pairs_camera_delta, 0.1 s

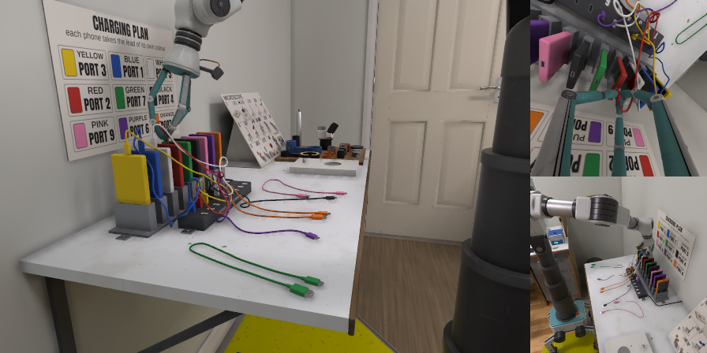R -232 -97 801, -27 96 8, -33 -1 -95, 0, tips 0 -8 194, 3 4 199, -3 4 200. Base. Camera 286, -2 -97 -25

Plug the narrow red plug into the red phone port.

position x=-1 y=-4 z=-1 grip=+68 thumb thumb_x=+0 thumb_y=+29 thumb_z=-12 index index_x=-46 index_y=-28 index_z=-34 middle middle_x=+47 middle_y=-29 middle_z=-34 | base forward=+0 left=+0 turn_left=+0.0
